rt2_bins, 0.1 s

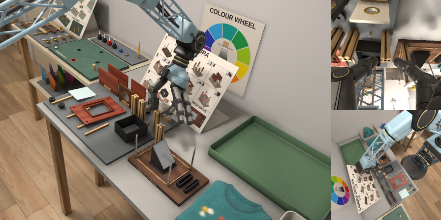R 728 -156 118, -50 -2 -86, -1 -100 3, 34, tips 0 -29 176, 30 124 157, 0 28 178, -30 125 157. Camera 55 -749 768, 62 52 -59, 69 -72 10

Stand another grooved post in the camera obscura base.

0 127 128 123 128 128 128 198 128 128 128 128 128 128 128 128 128 128 128 128
